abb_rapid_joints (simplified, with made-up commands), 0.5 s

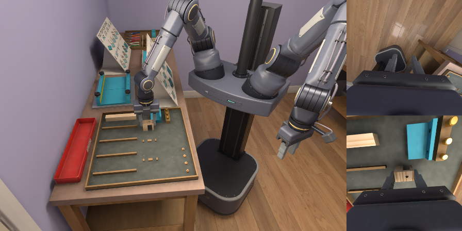R joints -27 60 -42 97 27 35 113, 489 -195 42, 0 0 -100, -73 69 0, 49. L joints 26 20 3 113 -29 42 -118, 378 371 141, 0 0 -100, 91 -42 0, 39. Torso joints 586. Base. Camera 1025 400 713, -61 -50 -62, -64 77 0
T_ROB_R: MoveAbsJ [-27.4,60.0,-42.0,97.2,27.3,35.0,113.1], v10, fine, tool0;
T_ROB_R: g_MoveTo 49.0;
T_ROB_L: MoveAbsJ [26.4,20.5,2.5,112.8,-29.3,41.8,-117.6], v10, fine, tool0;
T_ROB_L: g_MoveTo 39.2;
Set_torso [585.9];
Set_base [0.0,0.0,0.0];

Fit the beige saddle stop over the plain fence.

T_ROB_R: MoveAbsJ [-30.9,55.2,-45.6,98.1,25.0,39.8,114.2], v80, fine, tool0;
T_ROB_R: g_MoveTo 41.3;
